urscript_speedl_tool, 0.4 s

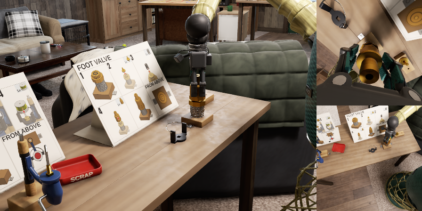R 130 452 1292, 1 100 0, 5 0 100, 65. Base. Camera 1382, -1 37 93, 100 3 0

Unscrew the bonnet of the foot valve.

speedl(in_tool([0.000, 0.001, 0.001, -0.01, 0.01, 1.99]), a=5)
rq_move(152)
set_base([0.000, 0.000, 0.000])
